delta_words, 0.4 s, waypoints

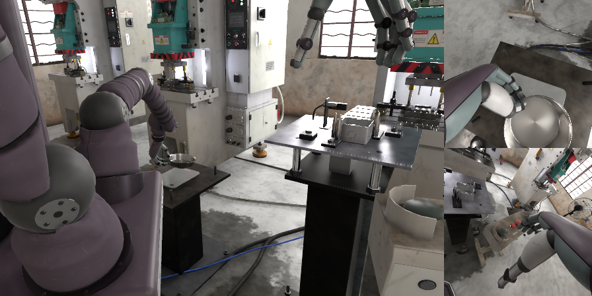R 170 41 459, 0 100 0, 99 0 16, 114, tips 15 -24 137, 21 109 141, 4 109 141, -13 110 136, -28 111 118. L -298 613 1474, 46 81 37, 84 -53 12, 0, tips 16 -35 139, 20 -48 140, 4 -48 140, -13 -43 136, -28 -46 121. Camera 738, -1 35 94, 100 3 0

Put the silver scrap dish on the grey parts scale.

R right 0 L left 23 down 48 away 14 ccw 1 open 1t502473488i500511495m501511494r501501500
